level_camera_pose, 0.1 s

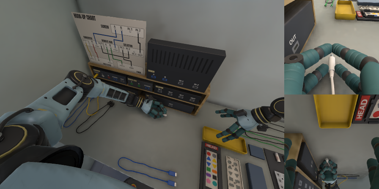R 374 510 253, -47 87 18, -36 0 -93, 112, tips 19 -66 131, 19 66 131, -19 66 131, -19 -66 131. L 124 592 374, 91 31 -26, -28 0 -96, 0, tips 19 7 130, 19 -6 130, -19 -12 131, -19 12 131. Base. Head 26 49. Camera 1432, 0 75 66, 100 0 0
R593627313453587518464500407112t500500500i500500500m500500500r500500500 L531648343591531474472500404000t500500500i500500500m500500500r500500500 B500500500 E500500

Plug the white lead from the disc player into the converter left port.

L525642340593531480479500402000t500497499i500505497m500510496r500491497
